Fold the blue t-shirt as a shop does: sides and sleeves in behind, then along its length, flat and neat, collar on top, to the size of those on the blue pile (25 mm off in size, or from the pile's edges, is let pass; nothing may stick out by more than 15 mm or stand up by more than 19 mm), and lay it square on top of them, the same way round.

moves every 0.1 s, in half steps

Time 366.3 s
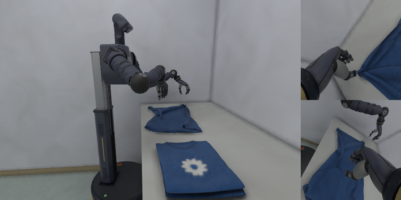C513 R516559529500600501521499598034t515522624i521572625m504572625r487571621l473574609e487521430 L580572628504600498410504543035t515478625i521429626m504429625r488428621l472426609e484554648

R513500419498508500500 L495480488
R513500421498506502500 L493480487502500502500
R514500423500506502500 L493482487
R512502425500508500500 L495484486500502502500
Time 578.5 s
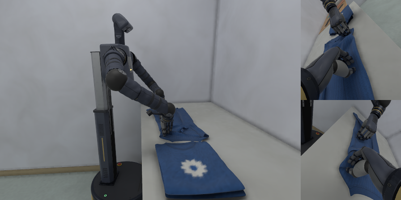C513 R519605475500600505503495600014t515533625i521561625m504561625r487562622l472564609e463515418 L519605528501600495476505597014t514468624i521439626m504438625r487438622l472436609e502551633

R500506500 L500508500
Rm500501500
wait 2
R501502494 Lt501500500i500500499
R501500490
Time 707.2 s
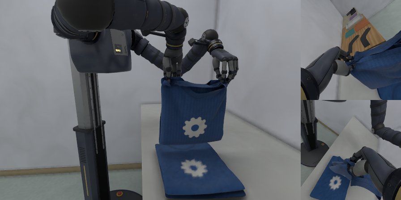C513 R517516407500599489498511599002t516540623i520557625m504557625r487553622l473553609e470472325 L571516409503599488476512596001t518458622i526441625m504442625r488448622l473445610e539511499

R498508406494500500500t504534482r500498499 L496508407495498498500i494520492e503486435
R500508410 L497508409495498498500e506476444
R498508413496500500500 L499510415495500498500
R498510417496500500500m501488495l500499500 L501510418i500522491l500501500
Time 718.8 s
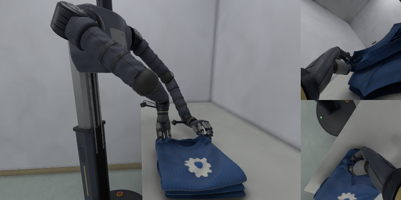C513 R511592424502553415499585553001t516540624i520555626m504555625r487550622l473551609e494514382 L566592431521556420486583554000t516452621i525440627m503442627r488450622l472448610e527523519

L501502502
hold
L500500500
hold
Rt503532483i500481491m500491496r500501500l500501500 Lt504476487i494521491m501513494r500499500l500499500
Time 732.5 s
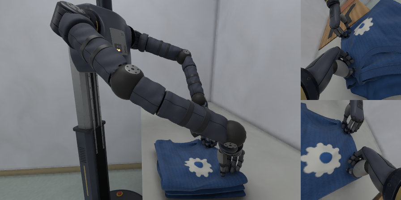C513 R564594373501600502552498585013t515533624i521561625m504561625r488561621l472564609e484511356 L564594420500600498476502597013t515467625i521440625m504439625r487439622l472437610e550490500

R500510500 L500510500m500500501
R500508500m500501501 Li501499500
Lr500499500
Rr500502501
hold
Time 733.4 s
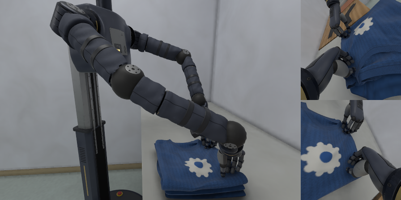C513 R564594372501600502552498585013t515533624i521561625m504561625r488562622l472564609e485511356 L564594420500600498476502597013t515467625i521440626m504439625r487439622l472437610e550490500

R502504489
R501504487t500499500 Li499499500
R501504487
R501504485498500501500 L500504500
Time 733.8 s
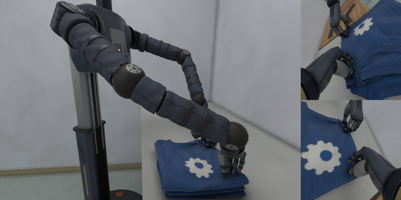C513 R564594371501600502552498585012t515534624i521561626m504562626r487562622l472564609e485510357 L564594420500600498476502597013t515467624i520439625m504439625r487439622l472437610e550490500

R502504484m500499500
R502504484t499497501
R501504487
R500504489r500499499 Li501499500m500500501
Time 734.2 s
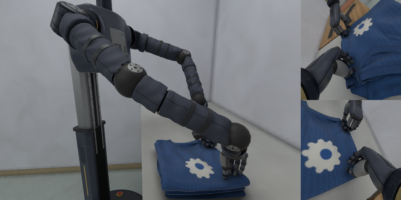C513 R564594369501600502552498585012t515534624i521561626m504562626r487562622l472564609e486510357 L564594420500600498476502597013t515467624i520439626m504439625r487438622l472437610e550490500

Rt499496501
Rm500498500
hold
R500496494t499496501
R500480494m499498499
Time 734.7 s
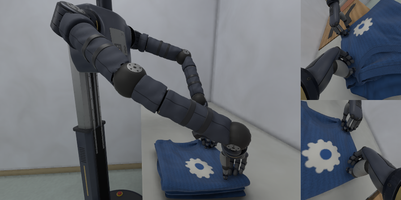C513 R564593369501600502552498585014t515532625i521561626m504561626r488561621l472564609e486510357 L564594420500600498476502597013t515467624i521439625m504439626r487438622l472437610e550490500

R500466494500500500500
R499456498500498500500 Lt499502501m500499500
R497458503t500501500m500501500e486480463
R496464506500498500500t500502499m501501500e488480470 L499504503
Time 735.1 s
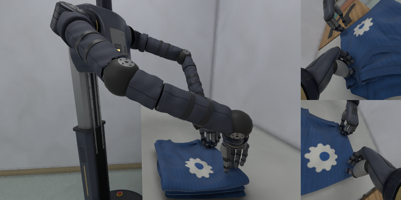C513 R563584368501600501551499586015t515531625i521561626m503560625r487561621l472564609e482507349 L564594420500600498476502597014t515468625i521439625m504439625r487438622l472437610e550490500

R493474505499496498500e484488474 Lt500501500
R489482504497492493500e477496474
R476490505495488487500t500501500e464500467
R464492505494486485500 Li499499500
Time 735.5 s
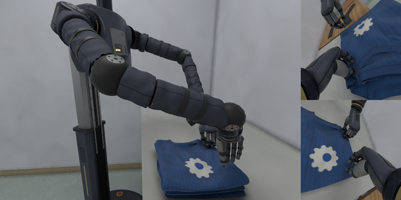C513 R560581369508600498545498589013t515533624i521561626m504561625r487561621l472564609e476505342 L564594420500600498476502597013t515467624i521439625m504439625r487438622l472437610e550490500

R452492508494486485500 Lr500500499
R440492510494486485500
R431494510494486485500
R424496510494486485500 Lr500500501
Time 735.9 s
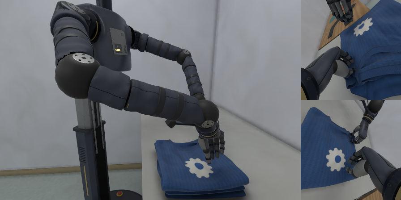C513 R547579371519598495536498593013t515533624i521561626m504561625r487561621l472564609e462504333 L564594420500600498476502597014t515467624i520439625m504439625r487438621l472437610e550490500

R421496511494486485500e427486462
R417498513494486485500e426482464 Li501500500
R421500511494484483500e431484471
R426500514494484483500 Li501500501
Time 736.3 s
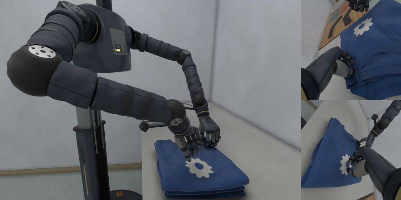C513 R532578374531595493526499596013t515533624i521561626m504561625r487561621l472564609e447501326 L564594420500600498477502597013t515467624i521439625m504439625r487439622l472437610e550490500

R434500513495486482500
R442504512497488482500
R449508511497488482500
R451510512498488484500
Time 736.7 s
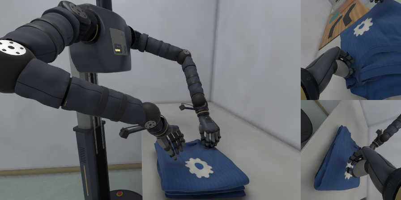C513 R519578376544589493517499599013t515533624i521561626m504561625r487561621l472564609e434499323 L564594420500600498476502597013t515467624i521439626m504439625r487439622l472437610e550490501

R454512514498488484500
R458516512499490481500
R459518511500490483500 Li499500499
R461518511498490484500
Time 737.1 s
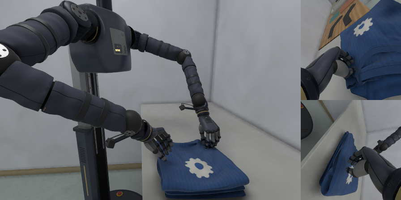C513 R509582379557582496508499600013t515533624i521561626m504561625r487561621l472564609e426498323 L564594420500600498476502597013t515467624i521439625m504439625r487439622l472437610e550490501

R468518512498492484500
R470520512499492485500
R472520511499492487500
R474518510499492487500
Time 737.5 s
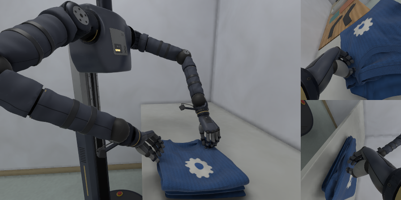C513 R503585382566575499502499600013t515533624i521561626m504561625r487561621l472564609e419501325 L564594420500600498476502597013t515467624i521439625m504439625r487439622l472437610e550490501

R478516511499492487500
R482516509498494490500 Li501500500
R487512505500496494500 Li501500501
hold
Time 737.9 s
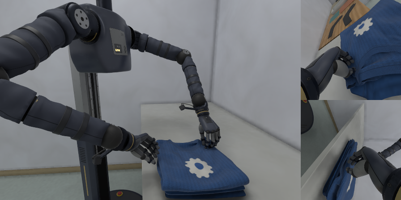C513 R499588384570571502498500600013t515533624i521561626m504561625r487561621l472564609e412505329 L564594420500600498476502597013t515467624i521439626m504439625r487439622l472437610e550490501

R500502500499498498500
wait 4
Li499499500
R502500499 Lt500501500
Lr500500499
hold
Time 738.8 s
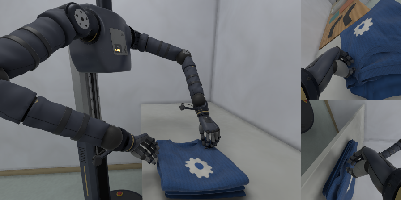C513 R500588384571571502497500600013t515533624i521561626m504561625r487561621l472564609e412506329 L564594420500600498476502597013t515467624i520439626m504439625r487439621l472437610e550490501

hold
R504494509500500504500 Lt500501501r500500501
R506490517500500511500e541478478
R509488522501500513500e555472475 Li501500500
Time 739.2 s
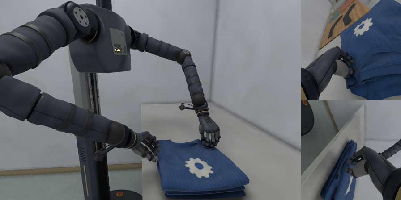C513 R500587385568573502497500600013t515533624i521561626m504561625r487561621l472564609e416504327 L564594420500600498476502597013t515467625i520439626m504439625r487439622l472437610e550490501

R509488522499500513500e555472477 Li501500499
R508484527499500515500e551480482
R509484529500500517500e536494493
R510486531501500519500e527508503
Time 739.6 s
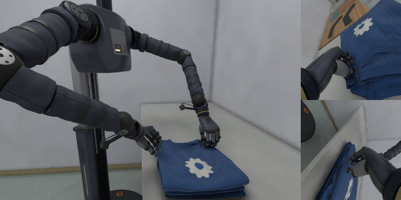C513 R502584392559581502497500600013t515533624i521561626m504561625r487561621l472564609e426500323 L564594420500600498476502597013t515467625i521439625m504439625r488439622l472437610e550490501

R510490531500502522500
R514494531500502522500
R515496533500500522500 Lt500502500i500499501
R516496535500500522500
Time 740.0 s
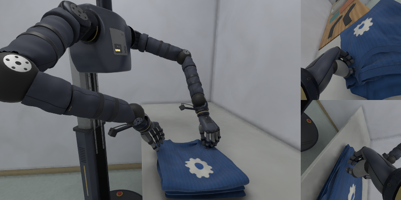C513 R504583399545589501497500600013t515533624i521561626m504561625r487561621l472564609e432504325 L564594420500600498476502597013t515467625i521439625m504439625r487439622l472437610e550490501

R517498534500500522500
R517500532500500523500
R517500532500500523500 Lt500501500i499500500m499499501
R517500534500500523500
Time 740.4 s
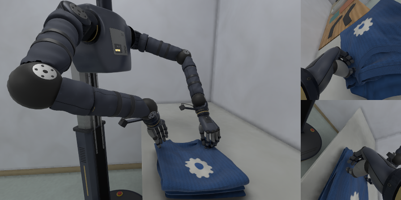C513 R507583405532595501497499600013t515533624i521561626m504561625r487561621l472564609e442509329 L564594420500600498477502597013t515467624i521439625m504439625r487439622l472437610e550490501

R517500532500500523500 Lr500499499
R515502533500500522500
R517502532500500522500 Lm501498500
R516502530500500522500 Li501500500r500500501
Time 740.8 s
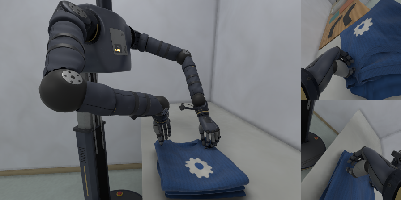C513 R510584412515599501497499600013t515533624i521561626m504561625r487561621l472564609e453512334 L564594420500600498477502597013t515467624i520439625m503439625r487438621l472437610e550490501

R516504530501500519500
R514514531499500515500 Lt501502500
R514522531501500513500 Lm500499501
R509530524501500508500
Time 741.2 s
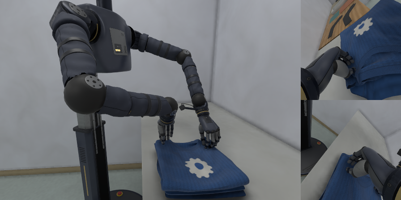C513 R512586418503600502497498600013t515533624i521561626m504561625r487561621l472564609e461516341 L564594420500600498476502597014t515467624i521439625m504439625r488438622l472437610e550490501

R506536517500500506500 Lt500501500r500503500l500502500
R502536510 Lt500495499i500503499m500501499r500505500l500505500
R500530504 Lt501490497i499506498m500502499r500505500
R501518502 Lt501488497i499507498m500503499
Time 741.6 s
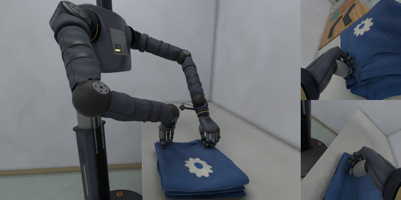C513 R513594421500600502498498600013t515533624i521561625m504560625r487561621l472564609e463519346 L564594420500600498477502597004t516461622i521443624m504440624r487443622l472441610e550491501

hold
Lt500496499l501501500
Lt500501500i500501500r500502500l501502500
Lt500503501i500499500
Lt500505502i500499501m500500501
Rm500501501 Lt500505502i500498501m500499501
R501502502 L501502502
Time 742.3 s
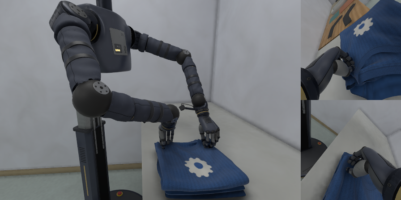C513 R513594421500600502498498600013t515533624i521561625m504561625r487561621l472564609e463519346 L564594420500600498477502597002t516460623i520444624m504442625r487445622l473444610e550491500

R500502504 L500502506t499503501r500502500l500501500
R500502506 L499502509t499503501
R499502509m499501500 L501502513
R498504511 L501502515t500503501
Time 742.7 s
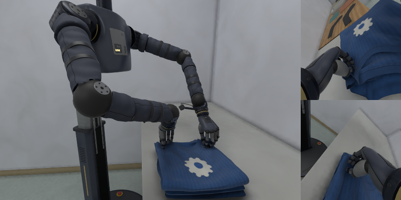C513 R513594422500600502498498600014t515532625i521560625m504561625r487561621l472564609e463520346 L563594421500600498477502597004t515461623i520444625m504441625r487446622l473445610e550491502

R499502513i500501500 L502502516t500503501i501499501
R499502513m500501500 L500504517
R499502513 L499504515
R500504511 L501502515m500501500
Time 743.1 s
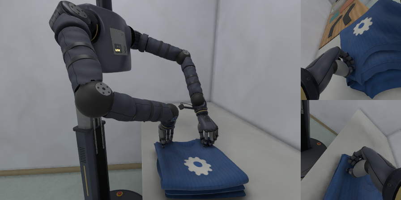C513 R513594424500600502498498600015t515531625i521561625m503561625r487561621l472564609e464520347 L563594424500600498477502597005t516462623i521443625m504441625r487446622l473445610e550491505

R499502509t501503499 L501502513
R498502507 L502502510502500499500l500501500
Rm501500500
hold
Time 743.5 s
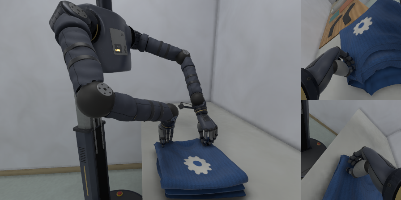C513 R513594425500600502498498600014t515532624i521561625m504561625r487561621l472564609e464521348 L563594426500600498477502597005t516462623i521443625m504441625r487447622l473446610e550490506

R499502503
Rt500503500
L501504504
R498502507 L501504508
R497502510 L501502513
R498502511m499500501 L501502515
